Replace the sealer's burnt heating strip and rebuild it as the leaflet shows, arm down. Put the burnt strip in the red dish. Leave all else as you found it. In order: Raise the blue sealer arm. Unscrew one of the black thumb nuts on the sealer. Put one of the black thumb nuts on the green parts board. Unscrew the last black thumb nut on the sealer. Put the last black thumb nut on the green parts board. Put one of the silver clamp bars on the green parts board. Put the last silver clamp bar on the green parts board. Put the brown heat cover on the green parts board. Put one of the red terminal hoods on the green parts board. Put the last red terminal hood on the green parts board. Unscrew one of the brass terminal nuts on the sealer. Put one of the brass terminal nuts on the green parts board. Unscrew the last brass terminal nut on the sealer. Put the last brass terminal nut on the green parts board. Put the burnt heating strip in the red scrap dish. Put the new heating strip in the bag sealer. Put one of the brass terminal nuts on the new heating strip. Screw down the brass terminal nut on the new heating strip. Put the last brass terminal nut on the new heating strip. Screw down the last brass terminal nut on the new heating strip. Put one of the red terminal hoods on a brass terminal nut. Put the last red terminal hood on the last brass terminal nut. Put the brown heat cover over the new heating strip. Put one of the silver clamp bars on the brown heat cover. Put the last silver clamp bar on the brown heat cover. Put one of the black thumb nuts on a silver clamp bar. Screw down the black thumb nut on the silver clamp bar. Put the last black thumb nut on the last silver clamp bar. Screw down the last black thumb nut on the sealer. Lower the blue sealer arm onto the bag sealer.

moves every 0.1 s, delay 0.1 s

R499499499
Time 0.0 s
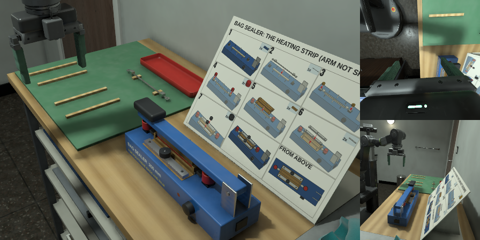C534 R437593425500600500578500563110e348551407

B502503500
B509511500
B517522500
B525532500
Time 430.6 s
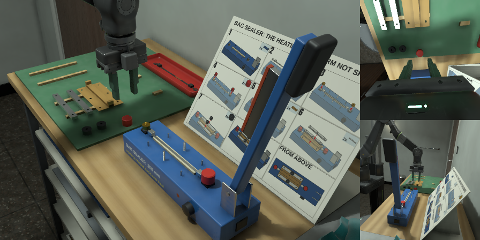C534 R467626454500600500581500559040e407505424

R499530500
R500527499
R500522499
R500516499
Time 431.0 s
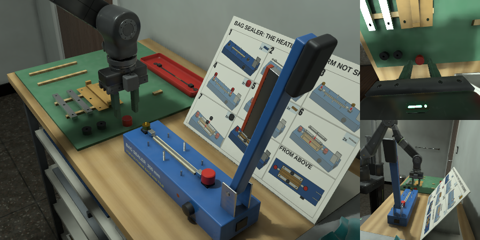C534 R467638454500600500581500559040e412511428

R499509499
hold
hold
hold
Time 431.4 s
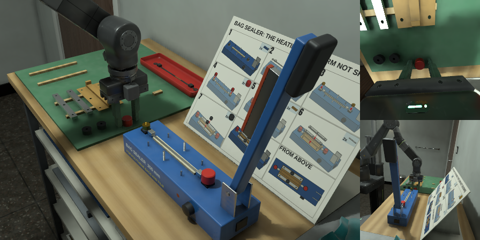C534 R467642454500600500581500559040e413512429

hold
R500499499
hold
R501499498
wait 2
R499500499
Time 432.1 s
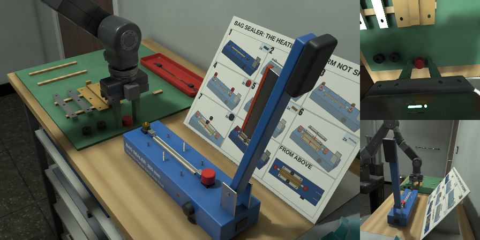C534 R468642454500600500581500559040e413512429

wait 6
R499499498500500500460
hold
hold
hold
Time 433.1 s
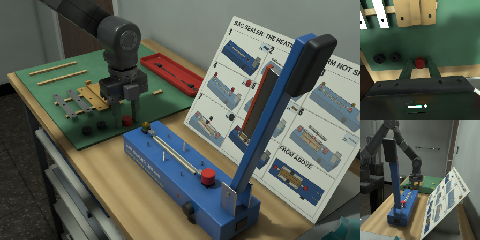C534 R467642454500600500581500559026e413512429

hold
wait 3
R500495499
R500489499
R500483499
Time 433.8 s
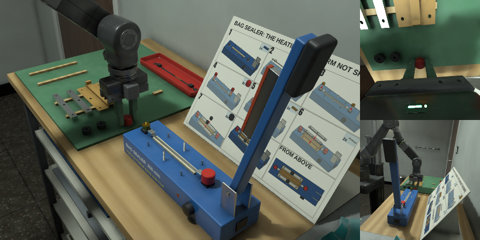C534 R467640454500600500581500559026e412511428

R499479499
R499471499
R501463498
R505460489499500500500
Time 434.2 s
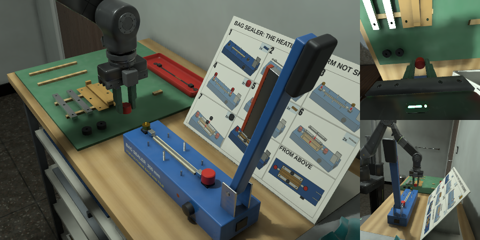C534 R468628454500600500581500559026e407505423

R511463478
R519476467
R525491460
R524500460
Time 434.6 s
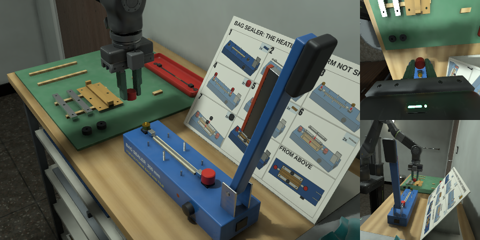C534 R475617441500600500581500559026e407502415

R520501465
R515503475
R510506483
R504508492
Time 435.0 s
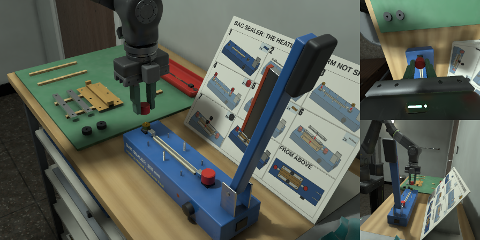C534 R482619430500600499581501559026e411503411

R500508497
R499508500
R499507500
R499504499
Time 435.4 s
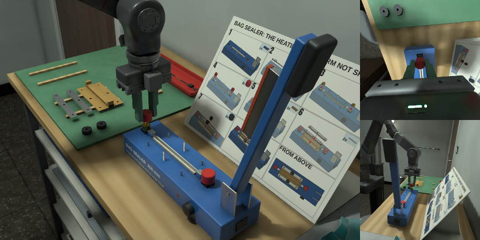C534 R482623429500600499581501559026e413504412

R499501499
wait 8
R499500500
R499501499
R499502499
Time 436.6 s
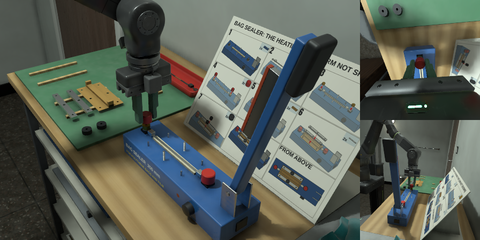C534 R482623429500600499581501559026e413505412

R499502499
R499502500
R499502499
R500502499
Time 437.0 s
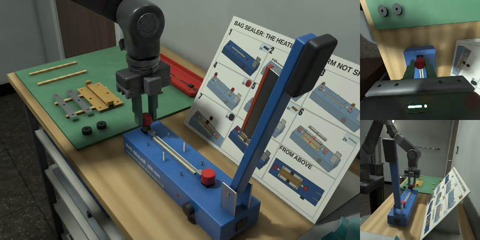C534 R482624429500600499581501559026e414505412

R500502499
R499503499
R499503499
R499502499
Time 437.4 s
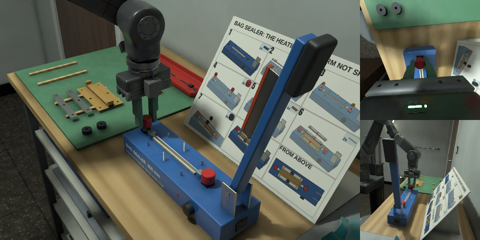C534 R482626429500600499581500559026e415506412

R499502500
R499502500
R499502499
hold
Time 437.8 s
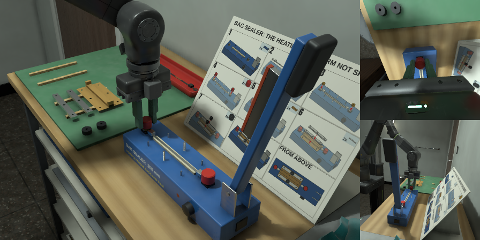C534 R482627429500600499581501559026e415506413

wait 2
R500500500
R500501500
R499502500
R499502499
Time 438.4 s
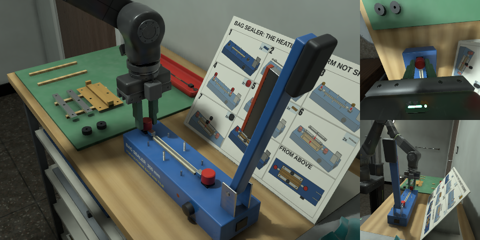C534 R482628429500600499581501559026e415506413

R499502499
hold
R499502499
R499503499
R499504499
R499505499
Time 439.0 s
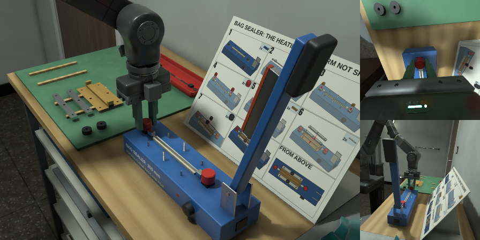C534 R482628429500600500581500559026e416506413

hold
hold
R499504499
R499503499
R499502499
R499501499
R499500499
R499499499
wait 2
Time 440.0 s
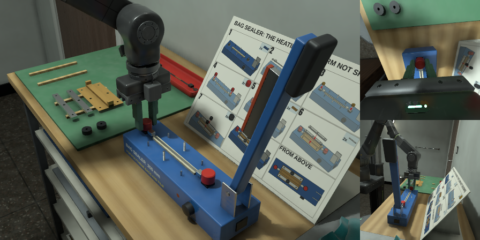C534 R482628429500600500581500559026e415506413

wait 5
R499498499
hold
hold
R499499499
R499500499500499501515
R499500499500499501514
R499500499500500500500
hold
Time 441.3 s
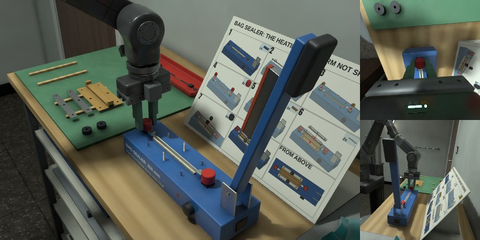C534 R482628429500600500580500559032e415506413

hold
hold
hold
hold
R499491499
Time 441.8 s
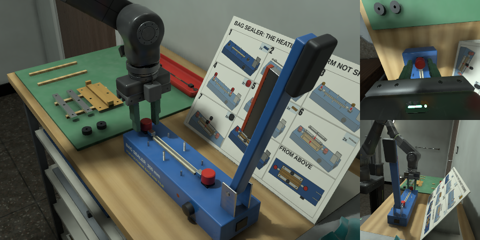C534 R482628429500600500580500559040e415506413

R499483500500500500483
R496479505
R491481512
R483487524501500500500
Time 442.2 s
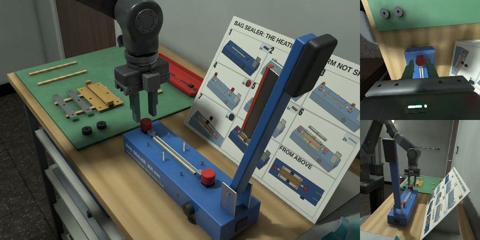C534 R480621432500600500580500559023e411503412

R475494535
R470499542
R470499544
R470499543
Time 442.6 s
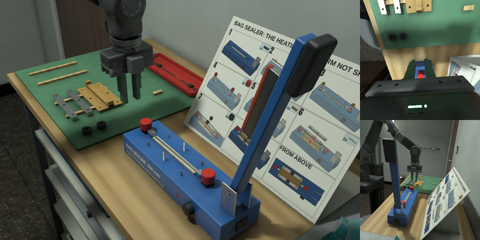C534 R469619449500600500580500559023e404501418

R469499543
R469499543
R469499544
R469499544
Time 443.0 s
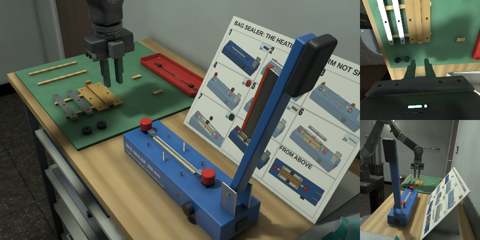C534 R456619468500600500580500559023e397502426

R470501542
R474508536500501501500
R479516529
R488524516
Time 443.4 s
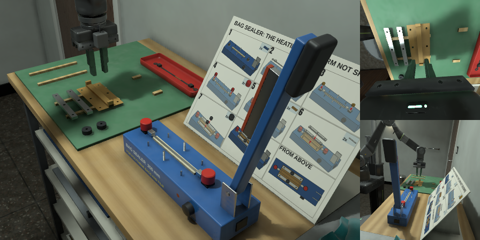C534 R445623485500600499581501559023e393505435

R495529504501500500500
R499529498
R500526498
R500522499
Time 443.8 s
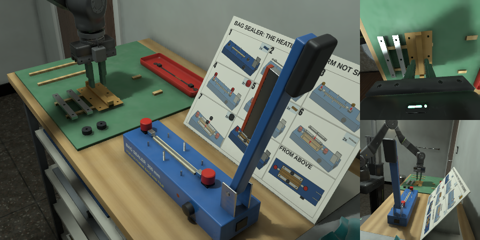C534 R444635486500600500581500559023e396510441

R500516499
R499508499
hold
hold
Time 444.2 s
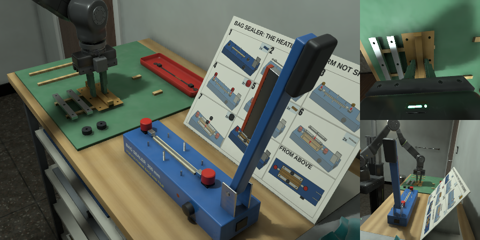C534 R444639486500600500581500559023e397513443

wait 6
R500500499
R500501499
R500501499
R500501500
R500501500
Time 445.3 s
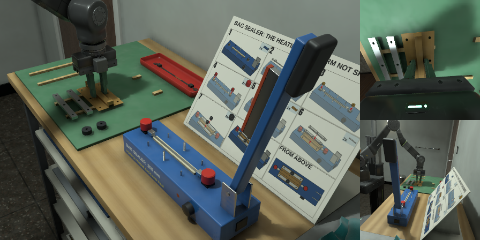C534 R444640486500600500581500559023e397513444

R500501499
R500500499
R500500499500500499477
hold
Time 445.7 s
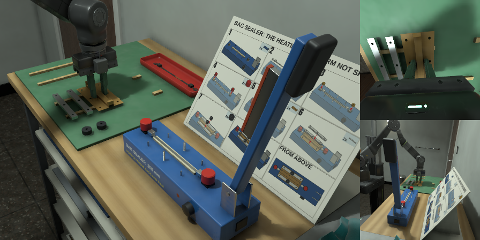C534 R444640487500600500581500559023e397513444

hold
hold
hold
hold
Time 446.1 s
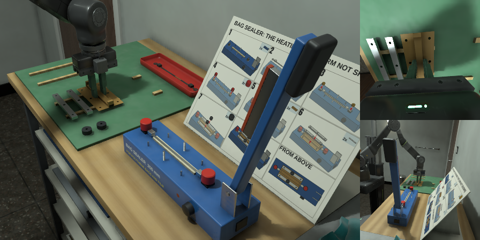C534 R444641487500600500581500559015e397513444

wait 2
R500495499
R500491498
R500487498
R500483499
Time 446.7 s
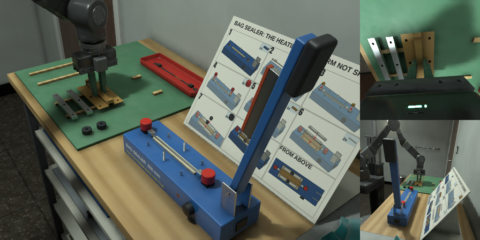C534 R444638486501600500581500559015e396512443

R500475500500500501500
R500467499
R501458496
R504455491
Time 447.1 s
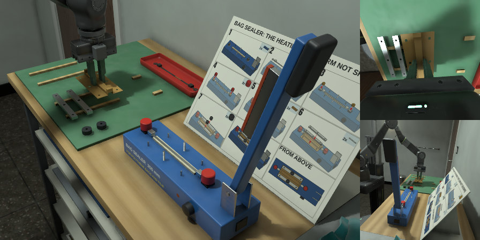C534 R444627486500600500581500559015e393506436

R514465477
R524480464
R530492457
R531498455
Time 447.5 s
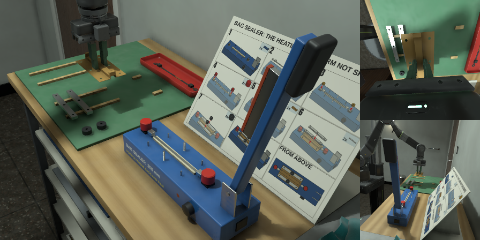C534 R451614476499600500581500559015e394501427

R531500455
R531500455
R530500455
R530500454500499500500
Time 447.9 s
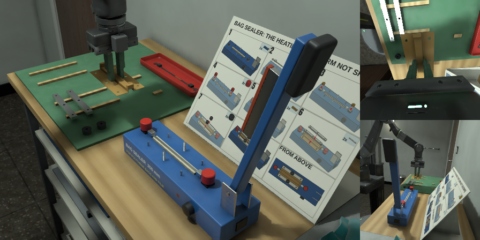C534 R465614457499600500581500559015e401500419

R530499454
R531499455
R531500455
R531500455
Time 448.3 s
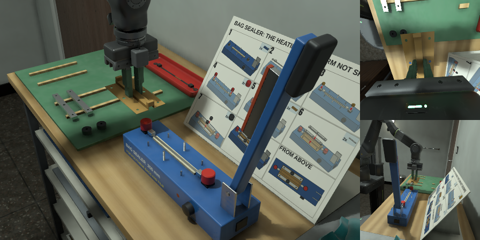C534 R478614437499600501580500559015e408501411

R531499455
R530499455
R529499457
R526499462
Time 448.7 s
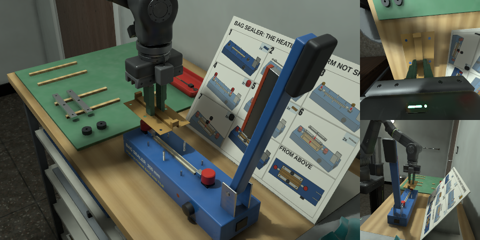C534 R491614418499600501580501559015e416504404

R518505472
R511511482
R505513491
R501512497
